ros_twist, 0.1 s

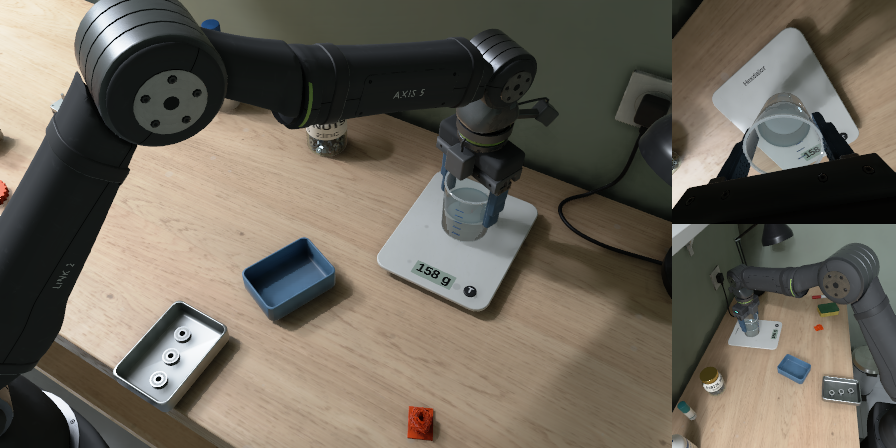R 604 -339 75, 0 0 -100, -38 -93 0, 74. Camera -13 -516 759, 54 35 -77, 53 -85 -2

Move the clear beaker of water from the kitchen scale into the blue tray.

twist: {linear: {x: -0.014, y: 0.008, z: 0.127}, angular: {x: 0.00, y: 0.00, z: 0.00}}
gripper: {position: 0.064}
